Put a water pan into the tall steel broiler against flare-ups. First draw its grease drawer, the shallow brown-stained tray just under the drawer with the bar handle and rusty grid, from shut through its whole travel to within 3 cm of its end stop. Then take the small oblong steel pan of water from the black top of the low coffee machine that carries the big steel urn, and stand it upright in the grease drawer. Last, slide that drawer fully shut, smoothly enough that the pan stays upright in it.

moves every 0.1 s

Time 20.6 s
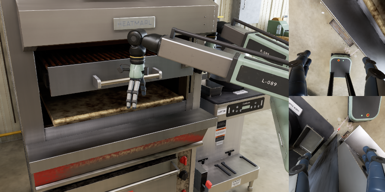C521 R589601637502600500469500405126t500425646i512574647m488574647e604547619 L493604517500600502529498596126t500575645i512426647m488426647e517546505

R500499500 L500499500
R502500501500501501500 L500501500501499500500
R506501502501502501500 L499504501504498500500
R511503505502504502500 L498509502507496501500
R515505507503506503500 L498513504510494501500
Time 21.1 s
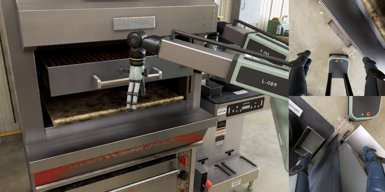C521 R591602638500600501466501406126t500425646i512574647m488574647e606548619 L492605518499600507527493596126t500575645i512426647m488426647e517547503

R519507509504508504500 L497518505513492501500
R521508510504509505500t500501500i500499500m500499500 L497523505516490501500t500499500i500501500m500501500
R521510511505511506500t500505500i500495500m500495500 L497527506518489501500t500488500i500512500m500512500
R519511513505512507500 L497527508519489502500
R517511513506513507500i500498500m500498500 L495526510519488502500t500489500i500511500m500511500
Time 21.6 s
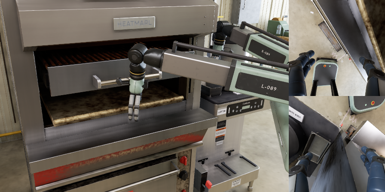C521 R598606643493599508452503412122t500430646i512569647m488569647e617552618 L491615521495595530513471595110t500565646i512437647m488437647e519557495

R514511513506514507500t500505502i500496501m500496501 L494523511519488502500t500492499i500510499m500510499
R512510512506514507500t500501500i500501500m500501500 L493522512520488501500t500494500i500511500m500511500
R510511511506514507500t500505501i500496501m500496501 L492521513520488502500t500494500i500511500m500511500
R510511510506514507500t500509502i500492502m500492502 L491522515520488502500t500494500i500512500m500512500
R509512511507514507500t500511502i500490502m500490502 L491524516519488502500t500493500i500512500m500512500
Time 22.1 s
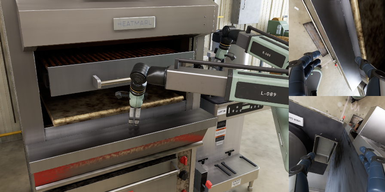C521 R603611649485597518435504424110t500437648i512564648m488564648e625557617 L487623528485583553498446584086t500555646i512452647m488452647e521571487

R508512511507514507500t500499499i500501499m500501499 L491526516519488501500t500492500i500512500m500512500
R508512511506514507500t500492498i500506498m500506498 L492527517519487501500t500492500i500511500m500511500
R508511510506514507500 L492524519520487501500t500491500i500505500m500505500
R508511510506514507500 L491519521520487502500t500491500i500505500m500505500
R508511509506514506500t500498499 L489508525519487501500t500491500
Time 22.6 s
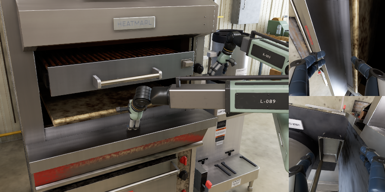C521 R606616654480593530421503439119t500431646i512568647m488568647e631563613 L482632535473565571486425564062t500543646i512463647m488463647e525588484

R507510509506513506500 L487496528518487501500t500500499i500502500m500502500
R506509508505511505500 L486487532517488501500t500496499i500506499m500506499
R505508508504510505500 L485482534514489501500t500496500i500501500m500501500
R504507506503508504500 L486485532511492500500t500493500i500504500m500504500
R504506504503506503500 L487491528507495500500t500497500i500498500m500498500
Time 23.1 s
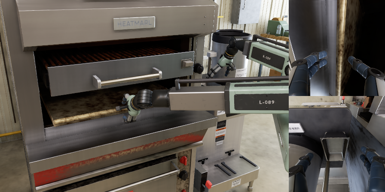C521 R608620658479590539412500452120t500431646i512568647m488568647e633568611 L476627548461550577478413545052t500536645i512467646m488467646e526593491

R503504502 L490497519t500499500i500498500m500498500
R502501501501502501500
hold
R500499500
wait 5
R500498499 L500499499
hold
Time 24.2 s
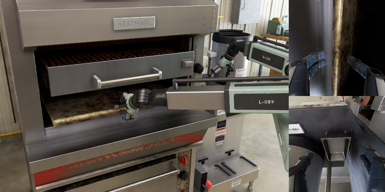C521 R609621659479589540411499454120t500431646i512568647m488568647e634570611 L474627552460548578478412543054t500536645i512465646m488465646e524594495

hold
hold
L496503505t500495500i500505500m500505500
L493508511
L489512519500499500500
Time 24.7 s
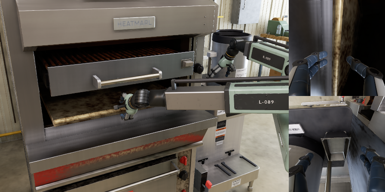C521 R609621658479589540411499454120t500431646i512568647m488568647e634570611 L472628554460548578478412543046t500532645i512469646m488469646e523595496

L487514523t500499500i500501500m500501500
L487514524t500494499i500504499m500504499
L488513521t500496500i500505500m500505500
L490511517501499500500t500495500
L493508513t500496501i500504501m500504501
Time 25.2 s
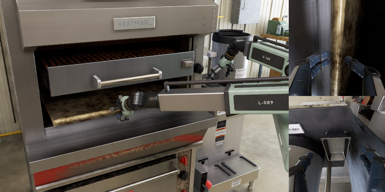C521 R609621658479589540411499454120t500431646i512568647m488568647e634570611 L467634562459548578477412542036t500527645i512474646m488474646e518600504

L496505507t500496500i500504500m500504500
Lt500496500i500505500m500505500
Lt500495500i500505500m500505500
Lt500495500i500505500m500505500
Lt500495500i500505500m500505500
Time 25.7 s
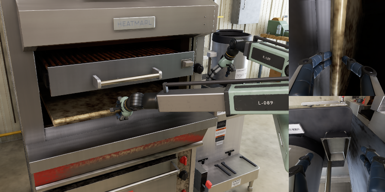C521 R609621658479589540411499454120t500431646i512568647m488568647e634570611 L466635564459548578477412542025t500521645i512479647m488479647e517601506

Lt500495500i500505500m500505500
Lt500495500i500505500m500505500
L500499500t500501500i500505500m500505500
Lt500501500i500506500m500506500
Li500507499m500507499
L501499497500500500500i500507499m500507499
L505499491i500503499m500508499
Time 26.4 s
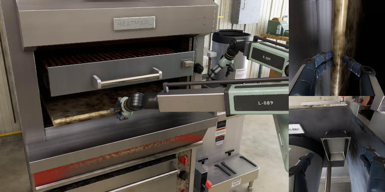C521 R609621658479589540411499454120t500431646i512568647m488568647e634570611 L467635563459548577477412542019t500520646i512484648m488484648e517601506

L510499482t500493498i500506498m500506498
L515498471t500490496i500506497m500506497
R500499499 L520498459t500486495i500506498
L525499449t500484495m500505498
L529502442t500489497i500504499m500504499
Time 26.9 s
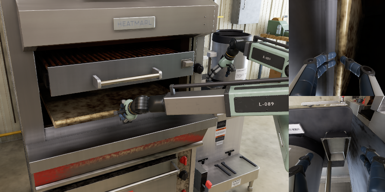C521 R609621658479589540411499454120t500431646i512568647m488568647e634570611 L473635551459548577477412542005t500513643i512491645m488491645e524601495

L531501440i500503499m500503499
L532501438t500498500i500504499m500504499
L532500436t500501503i500502502m500501502
L532500436i500501502m500501502
L532500437t500500503i500502502m500501502
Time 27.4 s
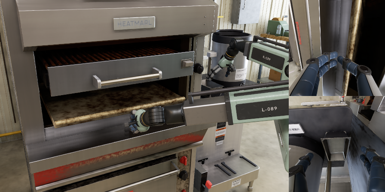C521 R609621658479589540411499454120t500431646i512568647m488568647e634570611 L486635525458548577477412542000t500510645i512494646m488493646e538600473

L533500439t500497500i500502500m500503500
L532499439t500495500m500502500
L532498439t500492496i500507497m500506497
L531498439t500485492i500512494m500512494
L529498444t500480488i500517491m500517491
